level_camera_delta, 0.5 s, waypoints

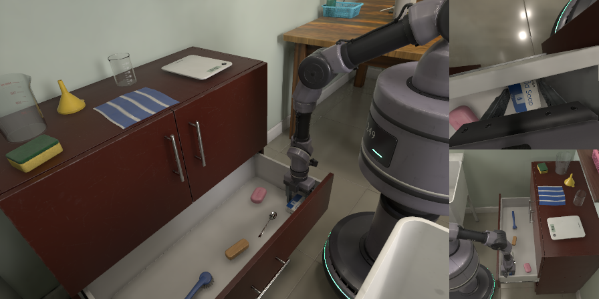R 227 897 825, 3 100 -3, 73 -4 -68, 72. Camera 926, -5 59 81, 100 8 0

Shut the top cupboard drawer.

R500325500500500500500
